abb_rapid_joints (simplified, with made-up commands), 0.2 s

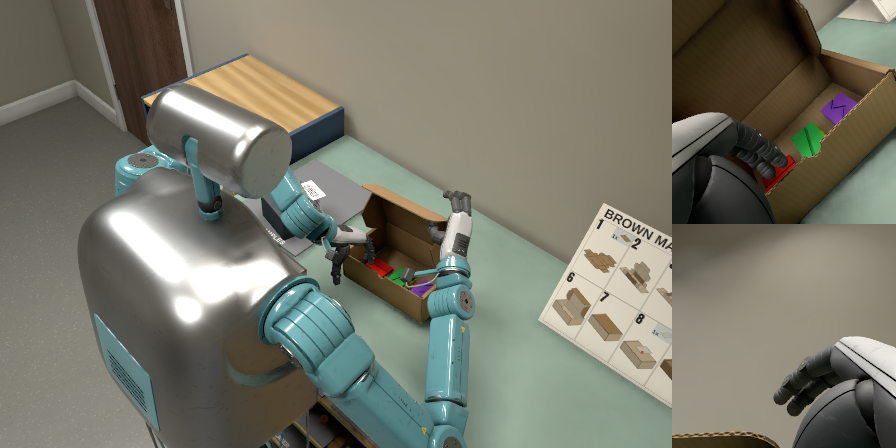R joints 20 39 -26 117 0 0 77, 517 -111 276, 52 82 -24, 56 -11 82, 50, tips 15 15 124, 21 79 125, 4 80 125. L joints 81 20 -98 127 35 -93 108, 381 6 110, 0 -11 -99, -100 4 0, 83, tips 15 1 124, 21 -96 125, 4 -96 125. Torso joints 347. Base. Camera -326 -693 1146, 51 54 -67, 73 -69 0
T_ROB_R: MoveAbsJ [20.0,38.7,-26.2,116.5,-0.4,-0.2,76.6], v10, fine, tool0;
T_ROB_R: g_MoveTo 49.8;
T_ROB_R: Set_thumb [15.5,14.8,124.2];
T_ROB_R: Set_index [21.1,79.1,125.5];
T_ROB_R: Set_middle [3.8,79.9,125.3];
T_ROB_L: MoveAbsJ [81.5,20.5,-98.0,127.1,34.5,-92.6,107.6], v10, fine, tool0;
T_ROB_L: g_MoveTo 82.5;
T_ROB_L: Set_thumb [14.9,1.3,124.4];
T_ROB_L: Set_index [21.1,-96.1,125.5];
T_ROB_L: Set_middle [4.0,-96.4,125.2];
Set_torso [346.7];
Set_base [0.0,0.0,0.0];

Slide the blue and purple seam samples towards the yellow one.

T_ROB_R: MoveAbsJ [20.0,38.7,-26.2,116.6,-0.4,-0.2,76.6], v10, fine, tool0;
T_ROB_R: g_MoveTo 48.2;
T_ROB_R: Set_thumb [15.8,16.5,124.1];
T_ROB_R: Set_index [21.0,79.3,125.5];
T_ROB_R: Set_middle [3.8,80.1,125.2];
T_ROB_L: MoveAbsJ [81.6,16.1,-96.3,116.7,36.3,-91.4,109.1], v300, fine, tool0;
T_ROB_L: g_MoveTo 76.6;
T_ROB_L: Set_thumb [14.9,-3.7,124.4];
T_ROB_L: Set_index [21.1,-92.1,125.5];
T_ROB_L: Set_middle [4.0,-95.3,125.2];
Set_base [-0.1,0.0,0.0];
